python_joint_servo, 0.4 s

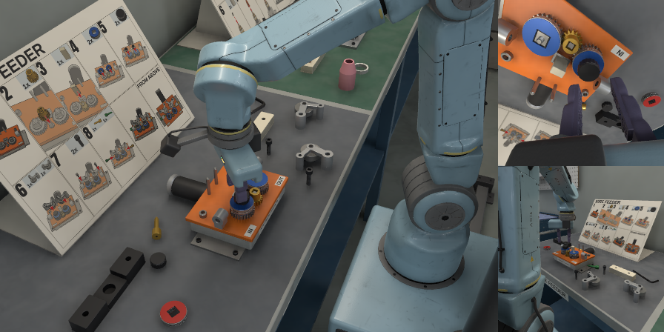R joints -20 3 14 114 -22 74 149, 365 206 105, 0 0 -100, -71 70 0, 31. Torso joints 356. Camera 63 773 698, 33 -68 -66, -91 -41 -3
arm.servo_j([-0.355, 0.058, 0.250, 1.985, -0.376, 1.295, 2.600])
arm.gripper.move(0.031)
torso.move(0.356)

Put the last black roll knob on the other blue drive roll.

arm.servo_j([-0.326, 0.212, 0.391, 1.817, -0.460, 1.332, 2.014])
arm.gripper.move(0.034)
